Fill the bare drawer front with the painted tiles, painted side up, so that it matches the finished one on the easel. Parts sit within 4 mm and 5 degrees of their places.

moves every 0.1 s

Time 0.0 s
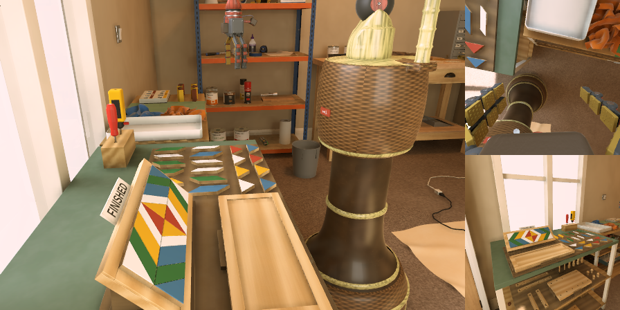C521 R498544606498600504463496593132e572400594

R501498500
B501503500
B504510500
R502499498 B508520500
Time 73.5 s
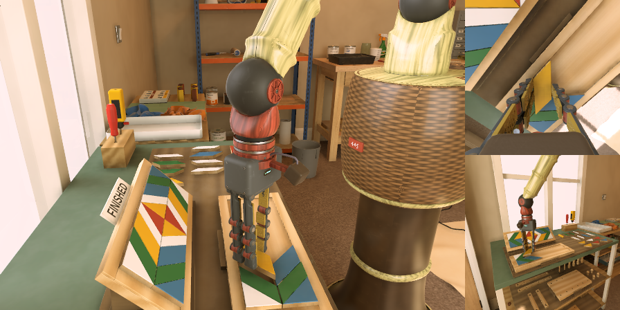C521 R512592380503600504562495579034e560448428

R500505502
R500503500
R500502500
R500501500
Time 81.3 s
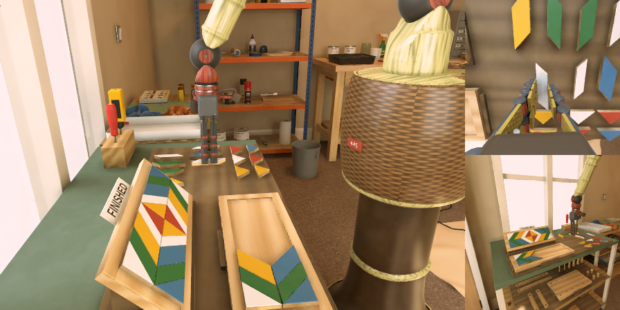C521 R482589484498600504482496598020e542434487

R523495444500489499500
R523498443500488500500
R523499446499488500500
R523500448499488500500
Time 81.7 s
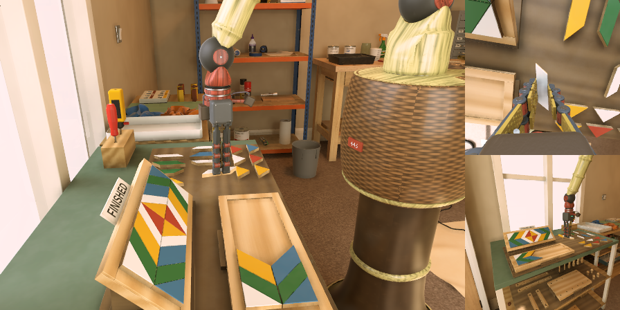C521 R490588461498600505466495594020e547432473

R521499448499489499500
R520499446499489499500
R521498447499488500500
R524499449499488500500
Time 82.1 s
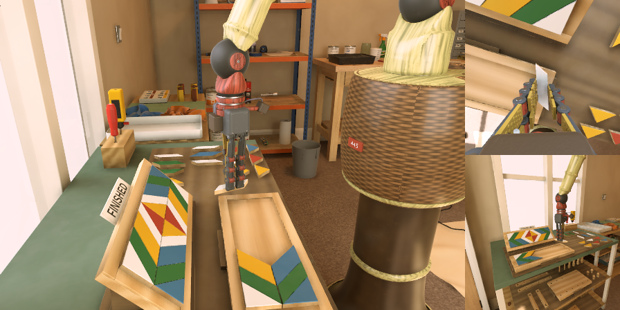C521 R498588439498600505452495587020e552432461

R525499450499488500500
R525499450499489500500
R524499449499489500500
R524499448499488499500
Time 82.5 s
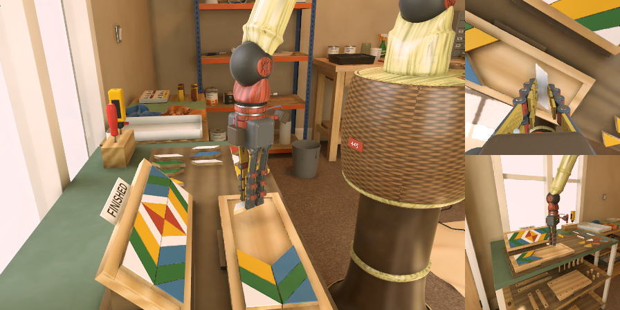C521 R508589418496600504438495578020e558433448

R524500447499488499500
R523500448499488500500
R521502454499489500500
R517503462499489500500
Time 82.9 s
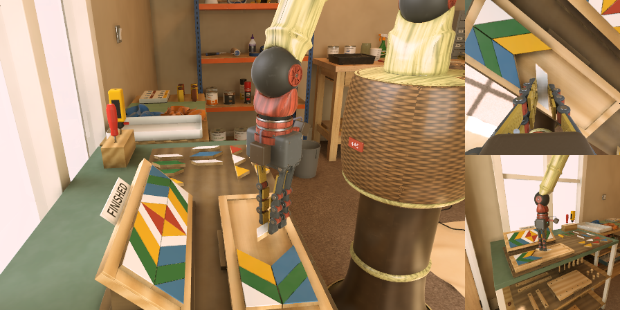C521 R517589396496600504426495567020e565436437

R512505476499491499500
R506504486499494500500
R503502496
hold
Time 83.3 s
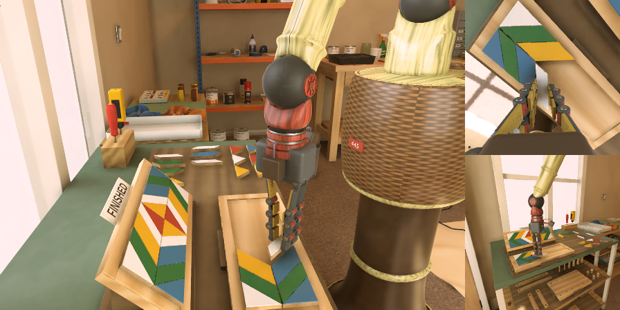C521 R520592388496600503420495560020e566439432

R501498501499500500500
hold
hold
hold
hold
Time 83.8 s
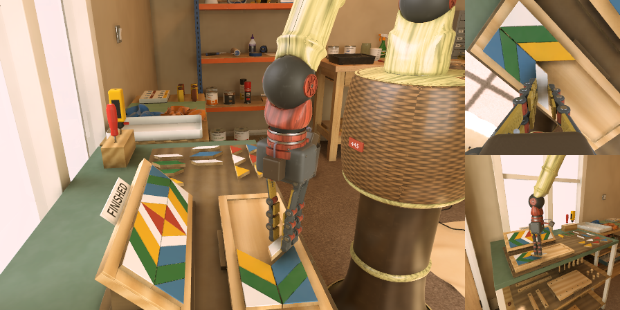C521 R520592388496600502420496560020e566439432

hold
R500498503
hold
hold
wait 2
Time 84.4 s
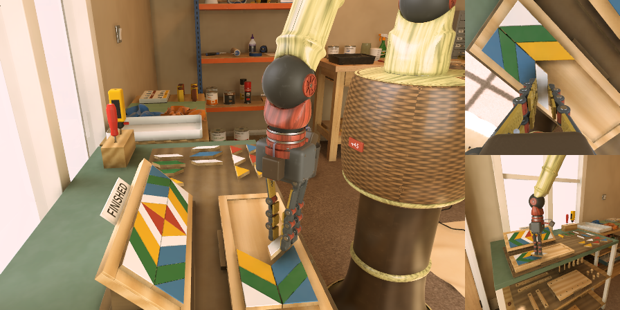C521 R520592389496600502420496560020e566439432

R500500500
R499503499500501500500
R499505499
R500505500
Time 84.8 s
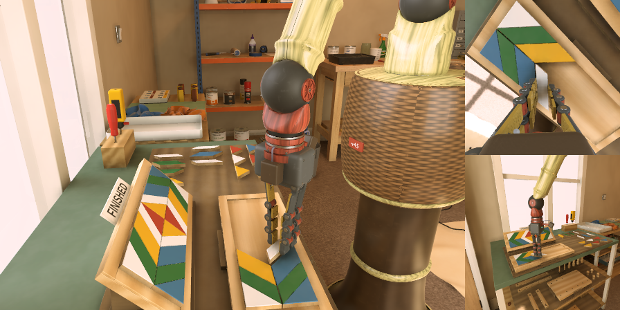C521 R519594388496600503421496561020e565441432

R501503501
R501502502
R501501501
R501501500
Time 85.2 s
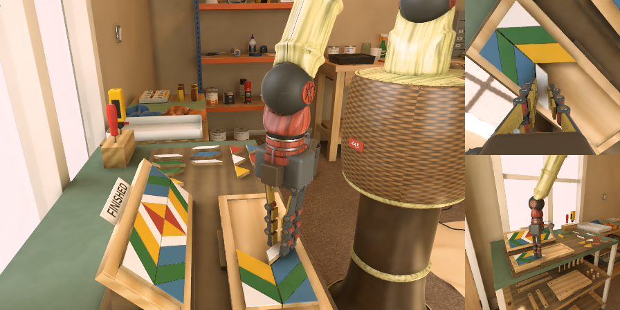C521 R519594388496600502421496561020e565441431

hold
R501500499
hold
hold
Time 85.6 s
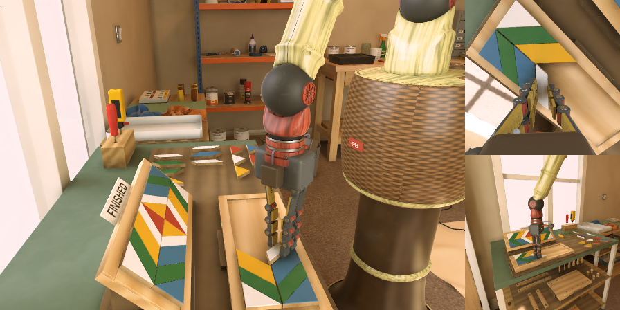C521 R519595388496600503421495561020e565442431

R500494500
R500490500
R501491501
R502495503
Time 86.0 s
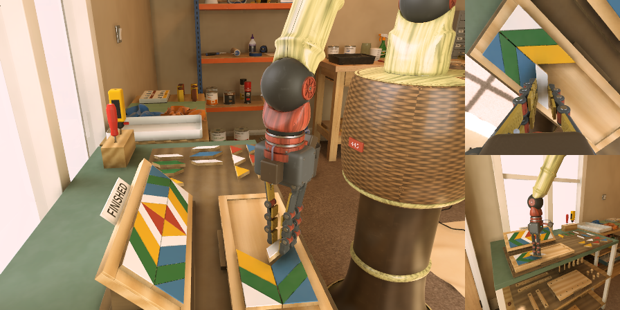C521 R519593387496600503421496561020e566440431

hold
hold
hold
R501499501
R501500503500499500500
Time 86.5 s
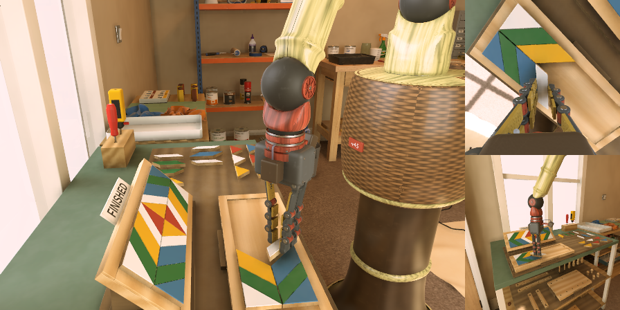C521 R519593387496600503421496561020e566440432

R501501503
R501502502
R501503501
R500503501
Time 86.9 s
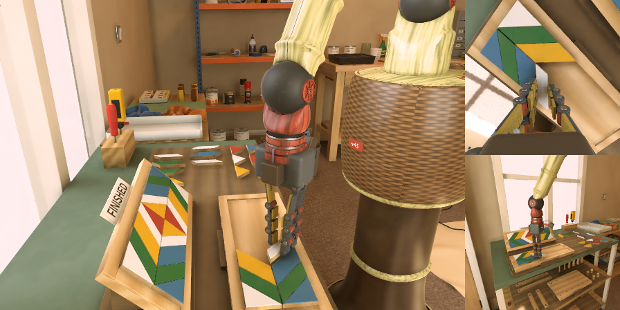C521 R519594388496600503420496560020e565441431

R500502501
R501500500
hold
hold
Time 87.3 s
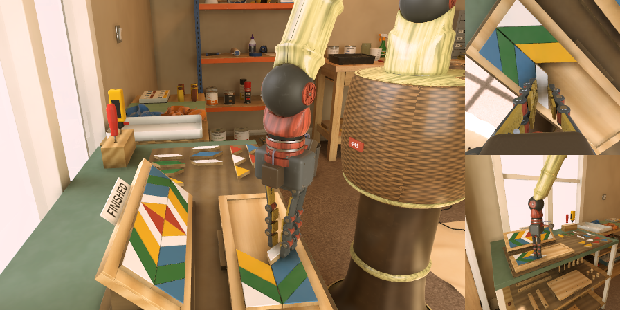C521 R520595388496600502420495560020e565442431

hold
R501499501
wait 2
R501494501
R502490501
R501490501
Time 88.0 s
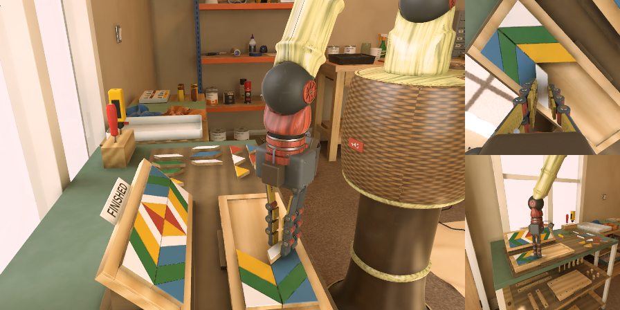C521 R520593387496600502420496560020e566441431

hold
hold
hold
hold
R501499502
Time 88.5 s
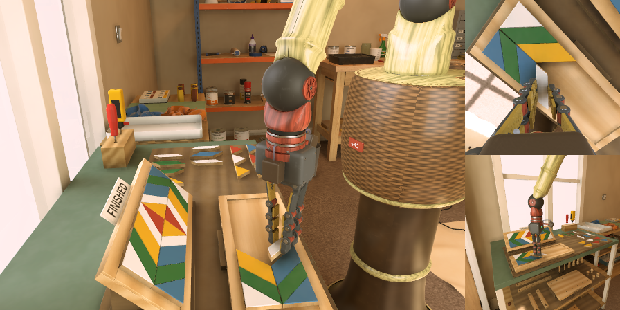C521 R520593388496600503420496560020e566440432

R500499503
R500501503
R500502501
R501504501
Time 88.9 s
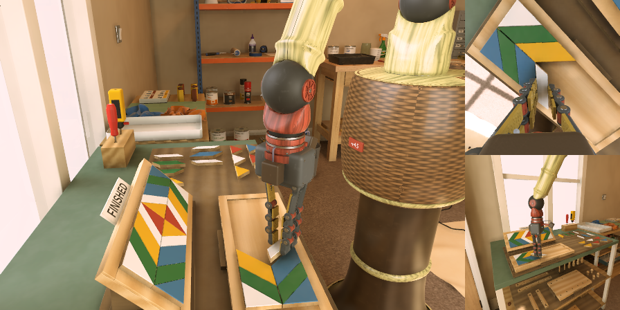C521 R520594388496600503420496560020e565441432

R501503501
R501501501
R500499500
R501498500
hold
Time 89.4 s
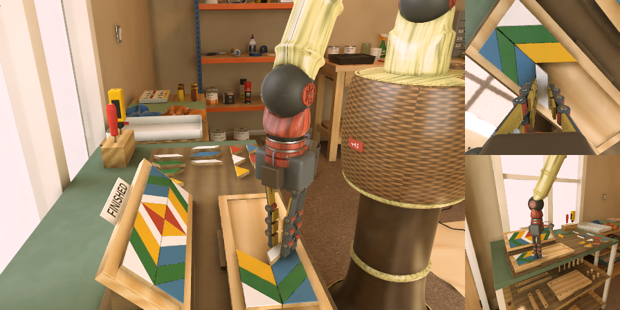C521 R520595388496600503420496560020e565442431

hold
hold
R501499501500500500515
R501499501500500500505
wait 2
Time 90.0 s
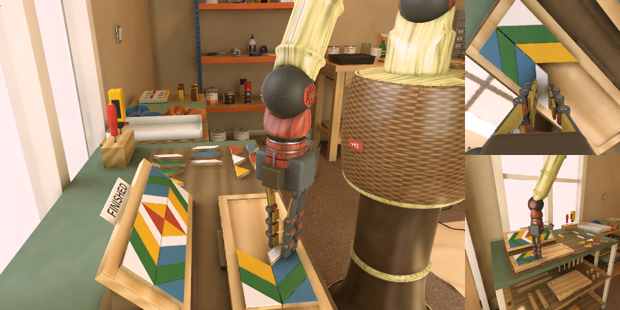C521 R520595388497600503420496560020e565442431

hold
hold
R500495503
R500490504
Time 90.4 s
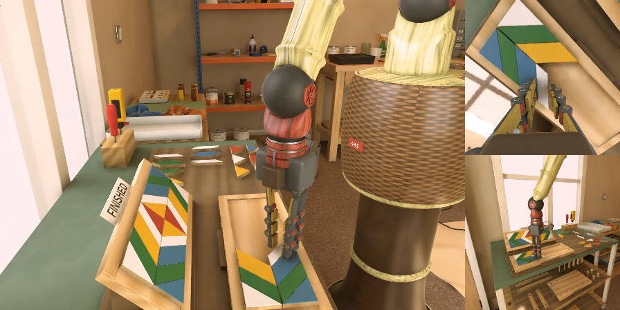C521 R520595388497600503420496560025e565442431

R497487513500501500500
R492487527500503500500
R486491542500506500504
R481494553499509500500
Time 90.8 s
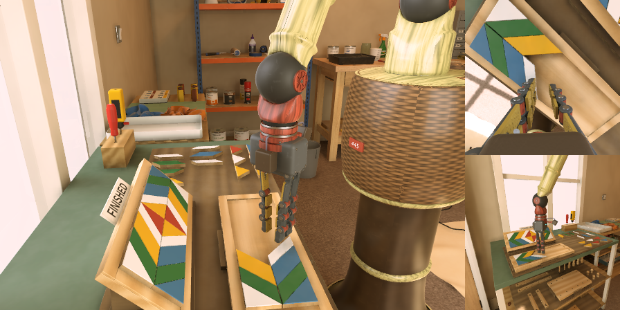C521 R517591397496600503423495563025e564437437

R480498558500510500500
R481499558500511500500
R482500555501511500500
R481500554501511500500
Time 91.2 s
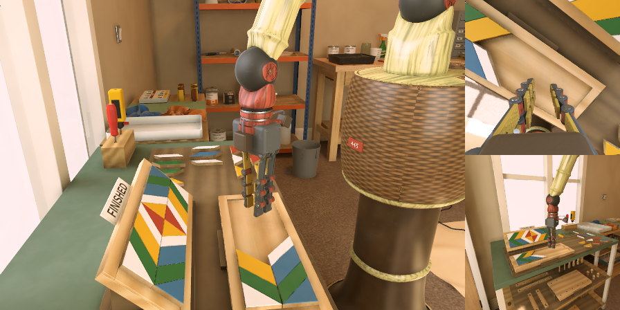C521 R509591420497600502433497574029e557434450

R480499555501510500500
R480498557501510500500
R482498557501510501500
R482498556501511501500
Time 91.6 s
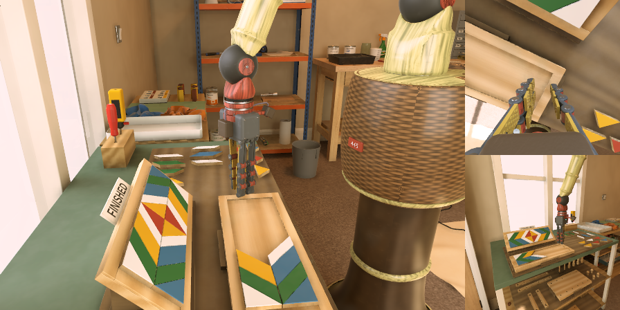C521 R501591442498600503444496583029e552433463

R481499555501511501500
R481500556501510500500
R481500556501510500500
R480498556500511500500
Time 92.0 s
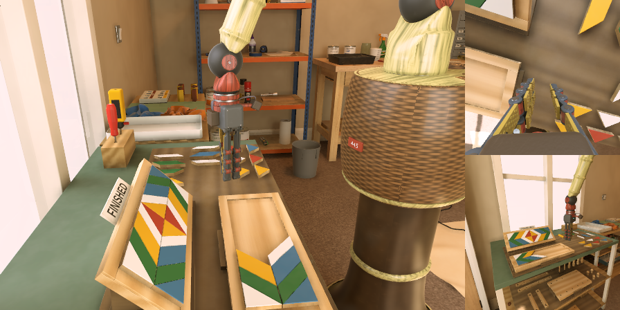C521 R493591465498600503457496590029e547433476

R479497556500511501500
R480497556501510501500
R480498556501510500500
R478499555501510500500
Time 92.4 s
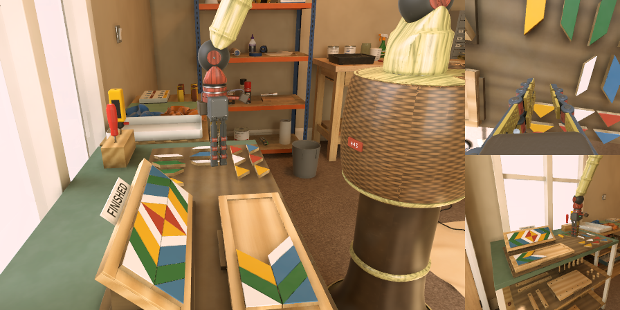C521 R485591488499600503471497596029e543434490

R478501551501511500500
R483506543501511500500
R489508531501509501500
R495510518501506501500
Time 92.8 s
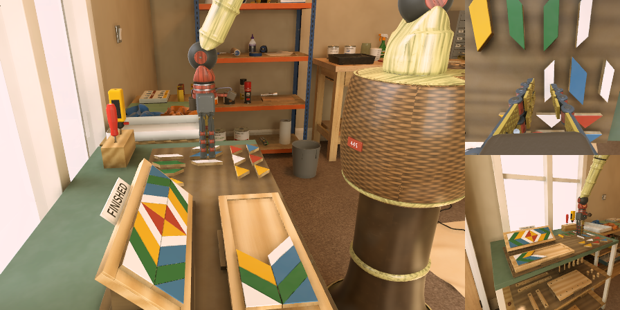C521 R478594506500600503485497599029e539439501

R498507507501503501500
hold
hold
hold
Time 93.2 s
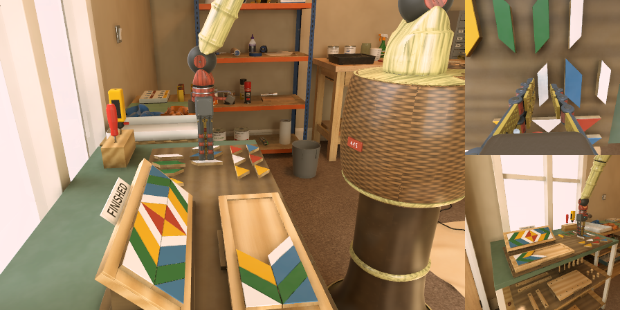C521 R477596508499600504487496599029e538441502

hold
hold
hold
R502498498
hold
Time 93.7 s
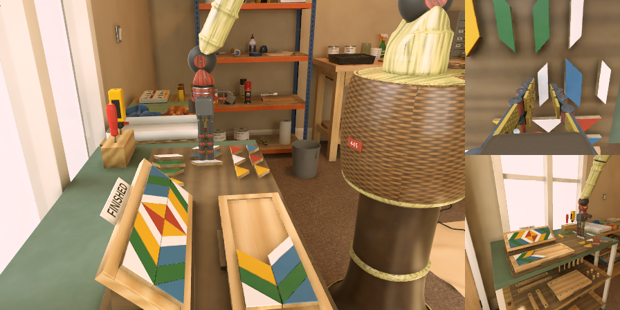C521 R478596507499600504487496599029e538441502

hold
hold
R501503501500501500500
R501508502
R502510502
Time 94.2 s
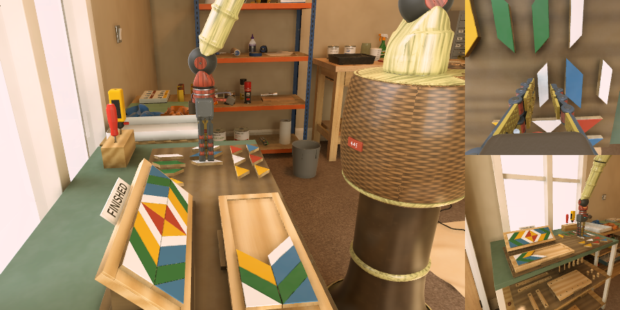C521 R478597508499600504488496599029e537442502

R502507500
R502504500
R501501499
R501500500
